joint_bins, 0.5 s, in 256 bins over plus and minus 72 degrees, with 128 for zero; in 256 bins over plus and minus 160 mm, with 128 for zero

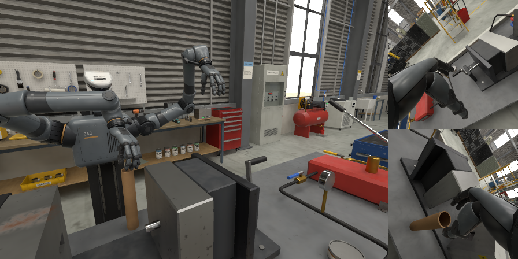R joints 111 51 -76 111 -98 79 -123, 445 52 279, 9 -19 -98, 89 45 -1, 62, tips 17 8 123, 27 86 125, 6 87 125, -16 88 121. L joints -17 106 72 95 105 -105 19, 397 459 528, 0 0 -100, -100 0 0, 96, tips 17 13 122, 29 -106 123, 6 -107 125, -18 -107 121. Torso joints 645. Camera 1129 -44 549, -85 48 -22, 50 87 -2

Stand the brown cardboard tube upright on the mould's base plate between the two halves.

122 125 122 134 117 123 137 72 129 135 127 128 123 127 128 124 127 129 121 128 128 128 128 128 128 128 128 255 128 128 128 128 128 128 128 128 128 128 128 128 128
